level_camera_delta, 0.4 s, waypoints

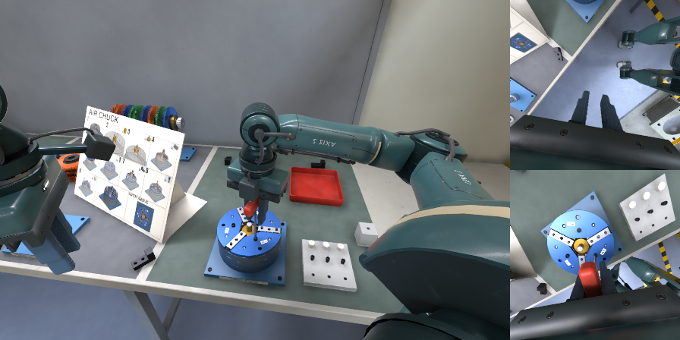R 2 367 359, -2 100 -3, 90 1 -44, 17. L -248 262 188, 0 100 0, 37 0 -93, 22. Base. Head -37 34. Camera 521, 0 57 82, 100 0 0

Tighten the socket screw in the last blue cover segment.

R498500500500389499483 L500500500 B500500500
